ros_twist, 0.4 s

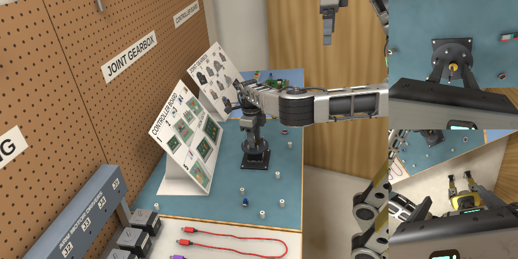R 274 53 440, 0 0 -100, 0 -100 0, 110. L 506 130 85, 0 0 -100, -13 -99 0, 42. Base. Camera 211 1042 728, 44 -75 -50, -90 -41 -18

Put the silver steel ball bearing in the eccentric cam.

right_twist: {linear: {x: 0.000, y: 0.000, z: 0.000}, angular: {x: 0.00, y: 0.00, z: 0.00}}
right_gripper: {position: 0.110}
left_twist: {linear: {x: 0.010, y: -0.096, z: 0.110}, angular: {x: 0.01, y: -0.01, z: 0.13}}
left_gripper: {position: 0.042}
cmd_vel: {linear: {x: 0.000, y: 0.000}, angular: {z: 0.000}}
